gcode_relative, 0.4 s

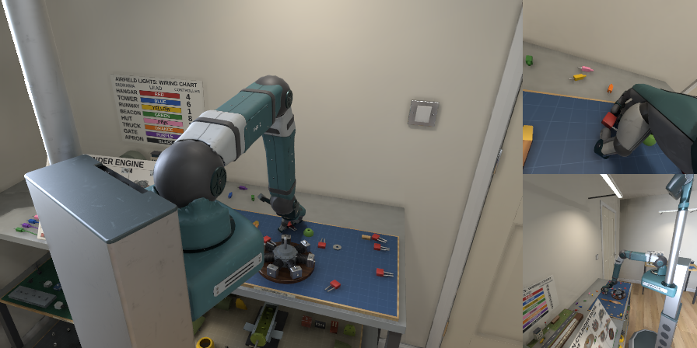R 603 203 9, 4 32 -95, 100 -8 2, 21, tips 16 22 106, 17 71 107, 6 44 74. Base. Camera -278 -458 794, 66 59 -47, 66 -75 -1

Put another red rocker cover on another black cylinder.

G91 G1 X0.0 Y0.0 Z0.0 A0.0 B0.0 C0.0 S5.8
M100 (thumb) 1.1 8.8 -0.4
M100 (index) 1.3 -11.9 0.1
